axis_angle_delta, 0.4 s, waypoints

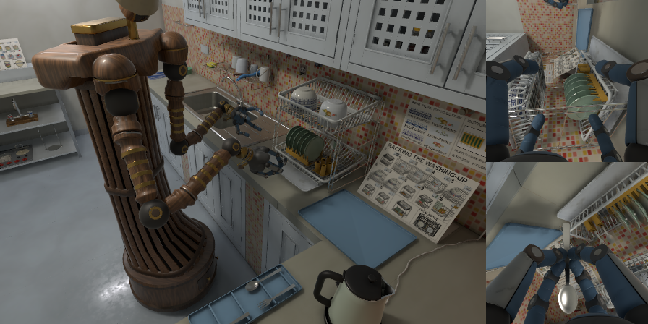R 678 -3 188, 69 45 -57, 36 48 80, 10, tips 0 -13 178, 15 0 178, 1 16 178, -16 -1 179. L 472 404 210, 84 -54 -10, -44 -56 -70, 129, tips 0 74 179, 74 0 179, 0 -75 179, -74 0 179. Base. Camera 799 -1179 980, -20 82 -54, 97 24 0

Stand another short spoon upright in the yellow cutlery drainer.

right position: 4.3 7.5 0.3; rotation: -0.41 -0.48 0.77 17.7; gripper: 0.0; thumb: 0.0 0.2 -0.2; index: -0.2 -0.3 -0.1; middle: -0.4 -0.6 -0.3; ring: 0.6 0.4 -0.3
left position: 0.0 0.0 0.0; rotation: 0.34 -0.61 -0.72 0.1; gripper: 13.0; thumb: 0.0 0.0 0.0; index: 0.1 0.0 0.0; middle: 0.0 0.0 0.0; ring: -0.1 0.0 0.0
base: 0.0 0.0 0.0
